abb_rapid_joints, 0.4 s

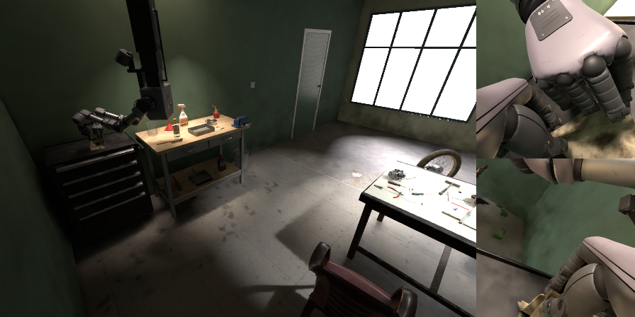R joints 43 -14 70 49 -109 -76, 557 21 307, -6 32 -95, -24 91 32, 2, tips 14 33 125, 21 50 125, 5 50 126, -12 42 59, -27 39 53. L joints 50 -17 63 15 -95 -52, 640 48 308, -4 10 -99, -39 92 10, 3, tips 15 -36 125, 21 -53 126, 5 -54 126, -12 -42 59, -27 -39 54. Torso joints 563. Base. Camera -586 1863 1037, -4 -88 -47, -100 5 0
T_ROB_R: MoveAbsJ [43.2,-14.4,69.6,48.8,-109.2,-76.0], vmax, fine, tool0;
T_ROB_R: g_MoveTo 1.6;
T_ROB_R: Set_thumb [14.2,33.1,125.1];
T_ROB_R: Set_index [20.6,49.5,125.3];
T_ROB_R: Set_middle [5.0,49.8,126.2];
T_ROB_R: Set_ring [-11.6,41.8,58.8];
T_ROB_R: Set_little [-27.5,39.2,53.3];
T_ROB_L: MoveAbsJ [49.5,-16.6,63.0,14.6,-95.3,-52.2], vmax, fine, tool0;
T_ROB_L: g_MoveTo 2.6;
T_ROB_L: Set_thumb [14.5,-36.2,125.3];
T_ROB_L: Set_index [21.0,-53.4,125.8];
T_ROB_L: Set_middle [5.0,-54.3,125.9];
T_ROB_L: Set_ring [-11.6,-41.7,59.1];
T_ROB_L: Set_little [-27.4,-38.9,53.7];
Set_torso [562.5];
Set_base [0.0,0.0,0.0];

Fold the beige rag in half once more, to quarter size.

T_ROB_R: MoveAbsJ [48.3,-15.9,58.7,33.0,-110.8,-87.3], vmax, fine, tool0;
T_ROB_R: g_MoveTo 0.0;
T_ROB_R: Set_thumb [16.0,43.6,122.3];
T_ROB_R: Set_index [20.6,46.2,124.2];
T_ROB_R: Set_middle [5.0,45.0,123.8];
T_ROB_R: Set_ring [-11.4,41.0,59.5];
T_ROB_R: Set_little [-27.1,38.5,54.0];
T_ROB_L: MoveAbsJ [50.1,-17.4,54.5,17.9,-84.7,-53.9], vmax, fine, tool0;
T_ROB_L: g_MoveTo 0.0;
T_ROB_L: Set_thumb [15.5,-47.0,122.4];
T_ROB_L: Set_index [20.9,-48.5,124.1];
T_ROB_L: Set_middle [5.0,-50.2,124.2];
T_ROB_L: Set_ring [-11.4,-40.9,59.8];
T_ROB_L: Set_little [-27.1,-38.7,54.1];
Set_base [0.0,-0.1,0.0];
